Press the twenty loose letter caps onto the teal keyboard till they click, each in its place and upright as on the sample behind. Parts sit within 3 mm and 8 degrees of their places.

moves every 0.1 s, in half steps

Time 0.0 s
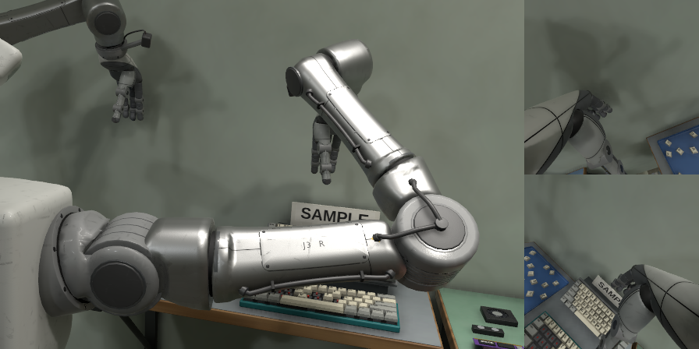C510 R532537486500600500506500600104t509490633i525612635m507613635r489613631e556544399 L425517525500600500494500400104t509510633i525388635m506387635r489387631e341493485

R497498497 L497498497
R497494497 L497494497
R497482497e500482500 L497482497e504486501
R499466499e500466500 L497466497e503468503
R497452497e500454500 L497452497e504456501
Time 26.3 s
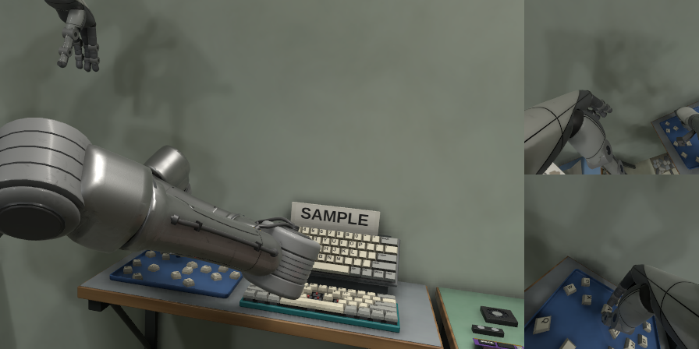C510 R460591516500600500533500594004t516536634i517565635m507547576r489543568e511563429 L406491501500600500494500400104t509510633i525388635m506387635r489387631e322465462

hold
hold
R503488492500496500500
R510478487500488500500
R521474479500478500500
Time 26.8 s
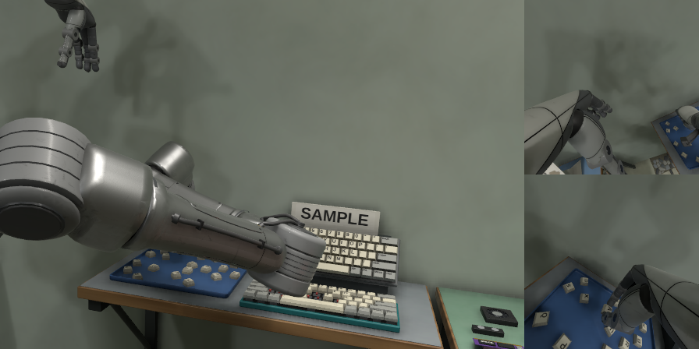C510 R461589515500600500527500596004t516536634i517565635m507547576r489543568e513561428 L406491501500600500494500400104t509510633i525388635m506387635r489387631e322465462

R531476472500470500500
R541480462500462500500
R550482456500454500500
R557484449501448501500
R561486445500442503500
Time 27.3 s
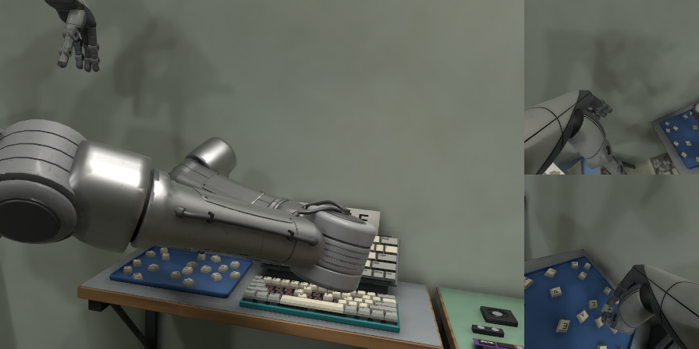C510 R474584504501600500487500599004t516536634i517565635m507547576r489543568e527551410 L406491501500600500494500400104t509510633i525388635m506387635r489387631e322465462

R565488441499438501500
R568490441499436501500
R569492442499436501500
R569494442499436501500
R567498442499438501500
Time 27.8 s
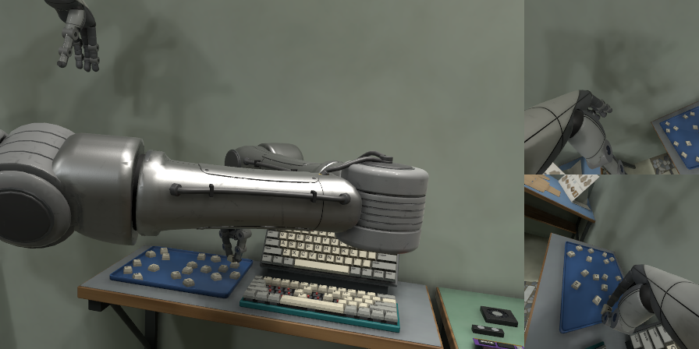C510 R492583489501600500434500575004t516536634i517565635m507547576r489543568e536530389 L406491501500600500494500400104t509510633i525388635m506387635r489387631e322466462

R564502445499442501500
R559504449499444501500t500503499i500497499
R554506452499448501500t500503499
R544510459499456501500
R535512465497464500500
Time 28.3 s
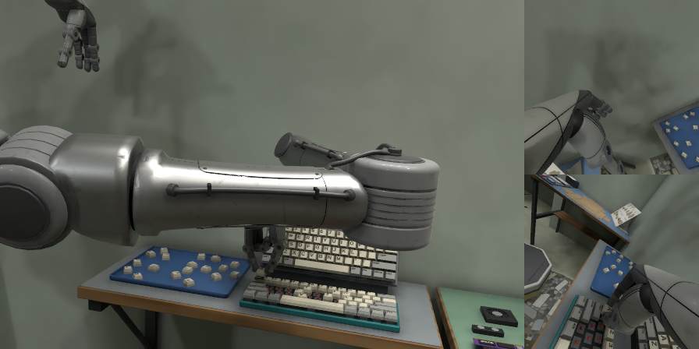C510 R506585477500600501408499538003t516536634i517564635m507547576r489543568e537527383 L406491501500600500494500400104t509510633i525388635m506387635r489387631e322466462

R525516475497474500500
R517518483497484500500
R507512490
R500502494499498499500
R497498497
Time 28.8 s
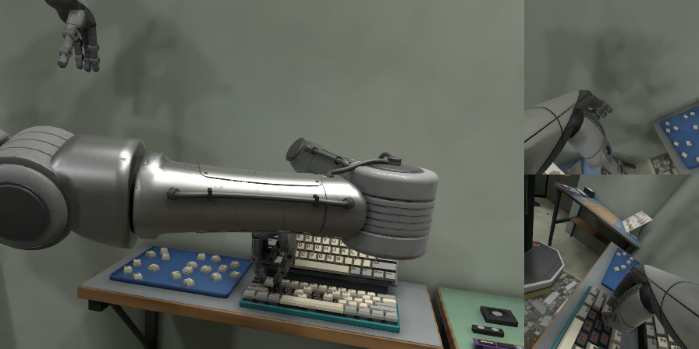C510 R510588474500600500404500529003t516536634i517564635m507547576r489543568e537529384 L406491501500600500494500400104t509510633i525388635m506387635r489387631e322466462

hold
hold
R500500497
R501502499
R499504499
R499502499t500502500i500498500
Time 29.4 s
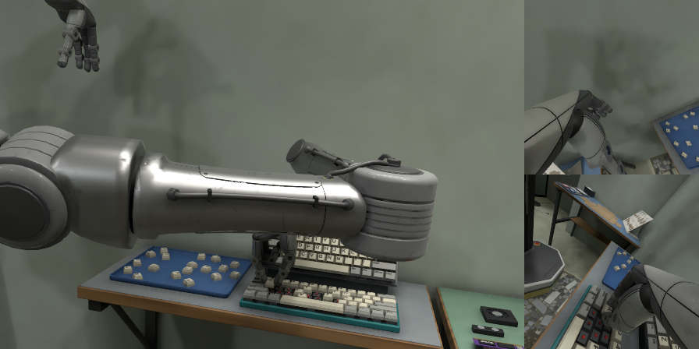C510 R510589474500600500404500529003t516536634i517564635m507547576r489543568e537530384 L406491501500600500494500400104t509510633i525388635m506387635r489387631e322466462

Rt500501500i500499500
Rt500499500i500501500
R497500497
Rt500499500i500501500
Rt500499500i500502500
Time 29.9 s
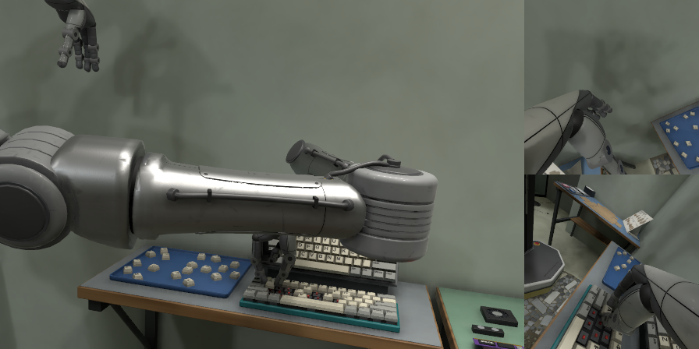C510 R510589474500600500404500529005t516535634i517564635m507547576r489543568e537530384 L406491501500600500494500400104t509510633i525388635m506387635r489387631e322466462

Rt500498500i500503500
Rt500499500i499504500
R499496499
R500492497500500497500i499505501
R504486496499500493500t500499500m500500501r500500501
